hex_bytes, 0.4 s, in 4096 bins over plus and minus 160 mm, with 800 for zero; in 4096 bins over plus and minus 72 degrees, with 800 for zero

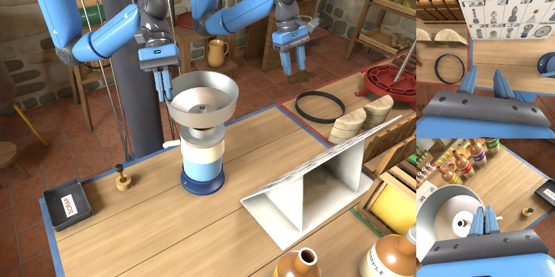R -105 438 611, 14 76 -64, -99 16 -4, 7. L 273 475 818, 27 94 -21, -90 17 -40, 39. Base. Camera 776, 0 69 72, 100 -1 0

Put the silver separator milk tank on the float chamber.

78880286F7CD80C7D3FFD800800800800800800963800800800
